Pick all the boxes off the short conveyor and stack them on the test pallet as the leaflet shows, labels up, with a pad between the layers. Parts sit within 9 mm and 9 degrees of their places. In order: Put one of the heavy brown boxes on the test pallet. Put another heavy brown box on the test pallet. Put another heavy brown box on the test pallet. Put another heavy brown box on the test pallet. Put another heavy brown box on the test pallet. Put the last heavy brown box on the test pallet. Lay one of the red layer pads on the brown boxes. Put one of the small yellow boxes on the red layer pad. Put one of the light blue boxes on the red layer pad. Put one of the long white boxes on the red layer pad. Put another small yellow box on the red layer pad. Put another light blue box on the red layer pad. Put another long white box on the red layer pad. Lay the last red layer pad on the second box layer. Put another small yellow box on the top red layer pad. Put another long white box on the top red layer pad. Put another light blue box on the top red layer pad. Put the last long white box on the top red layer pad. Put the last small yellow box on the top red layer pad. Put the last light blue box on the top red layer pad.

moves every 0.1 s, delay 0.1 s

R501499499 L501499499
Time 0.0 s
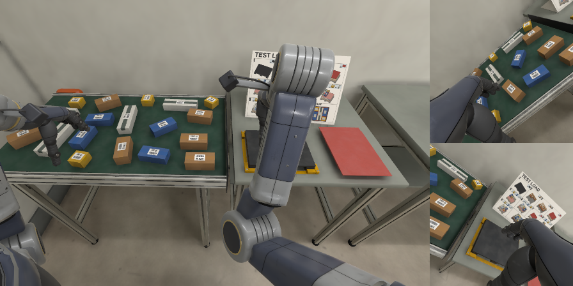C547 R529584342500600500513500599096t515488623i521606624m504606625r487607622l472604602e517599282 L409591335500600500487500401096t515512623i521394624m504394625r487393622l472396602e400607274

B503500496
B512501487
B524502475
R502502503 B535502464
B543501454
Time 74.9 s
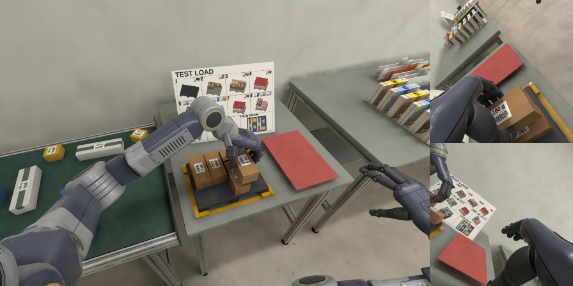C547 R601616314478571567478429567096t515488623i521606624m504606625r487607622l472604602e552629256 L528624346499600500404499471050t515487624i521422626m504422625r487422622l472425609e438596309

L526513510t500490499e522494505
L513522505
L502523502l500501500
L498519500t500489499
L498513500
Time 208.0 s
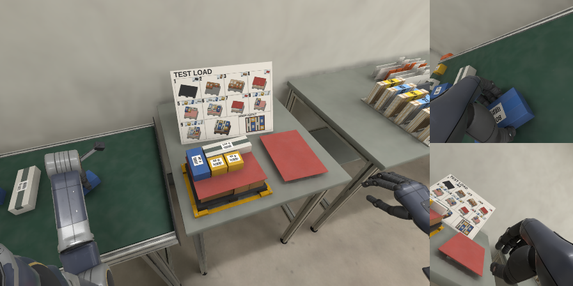C547 R601616314478571567478429567023t515528625i521565626m504565625r488566621l472567610e563632230 L383651344500600500582500442048t516484624i521421625m504421625r487421621l472422609e432629261

L500493499t499488499m500503500
L500485500
L500476499i500506500l500501500
L502467499t499488498
L505459498500502500500
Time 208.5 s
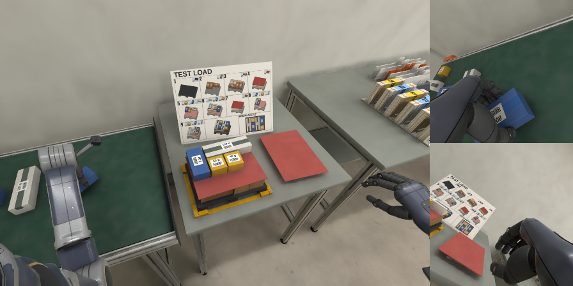C547 R601616314478571567478429567023t515528625i521565626m504565625r488566621l472567610e563632230 L383642344500600500582500442049t516485625i521421625m504421625r487421622l472422609e430628265

L513459497500507500500t499489498
L525467497500512500500
L533478496500516500500
L536486496500518500500
L538491496500518499500
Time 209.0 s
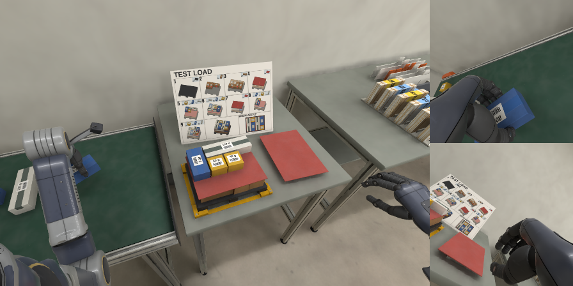C547 R601616314478571567478429567023t515528625i521565626m504565625r488566621l472567610e562632230 L395627343499600500569501427049t515485624i521421625m504421625r487421622l472422609e429627267

L539493496500518499500
L538493496500518500500t499488498
L537493496500517500500
L537493496500517500500e500500498
L537493496499518499500
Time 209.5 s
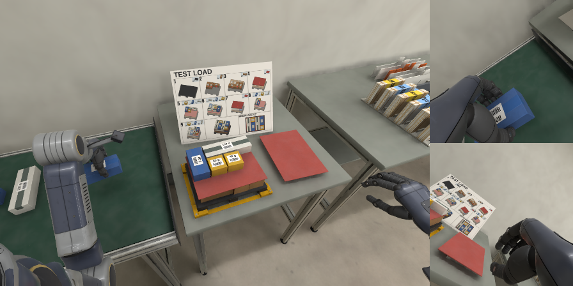C547 R601616314478571567478429567023t515528625i521565626m504565625r488566621l472567610e562632230 L416623341499600501541501409049t515485624i521421626m504421625r487421622l472422609e432629265

L537492497499518499500
L537492497500518500500
L537493497500518500500
L538494497500517499500
L539495498500517499500
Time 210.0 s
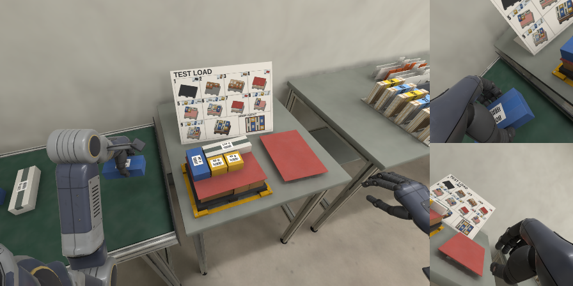C547 R601616314478571567478429567023t515528625i521565626m504565625r488566621l472567610e562632230 L438619340500600500505500400049t515485624i521421626m504421625r487421622l472422609e433628267

L540495499500518500500
L541496501500518500500
L542497502500518499500
L542498502500518499500
L543499502500517500500
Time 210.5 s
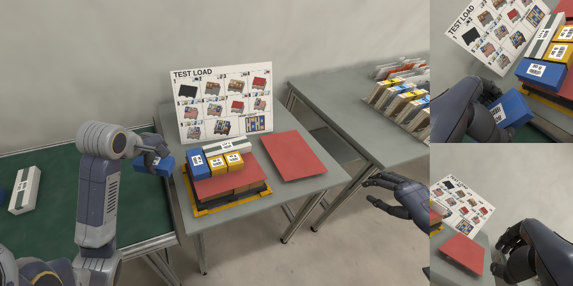C547 R601616314478571567478429567023t515528625i521565626m504565625r488566621l472567610e562632230 L461618340500600500471500404049t515485624i521421626m504421625r487421622l472422609e434627272

L545499503501517500500
L546497504501518499500
L545498503500518499500e503491519
L545499503500518500500
L544500504500517500500
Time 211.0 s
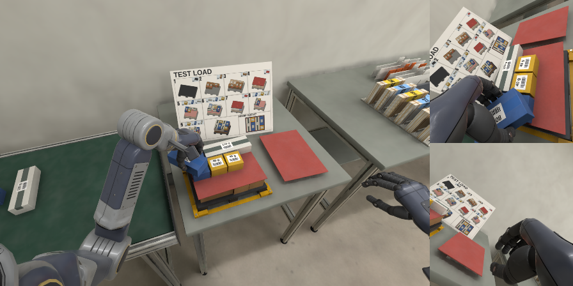C547 R601616314478571567478429567023t515528625i521565626m504565625r488566621l472567610e562632230 L484617342500600500444499417049t515485624i521421626m504421625r487421622l472422609e436623280

L544499504501517499500
L544499503501518499500
L544500503500518499500
L544501504500517499500
L545500504501517499500
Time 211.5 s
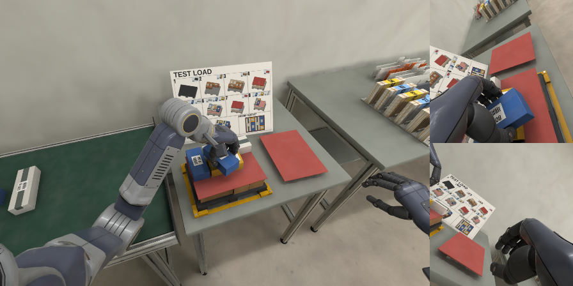C547 R601616314478571567478429567023t515528625i521565626m504565625r488566621l472567610e562632229 L511618345500600499418499443049t515485624i521421626m504421625r487421622l472422609e444616293

L544500503501517500500
L542499504501516500500
L536503504500514499500
L527510503500511499500
L516515502501508499500
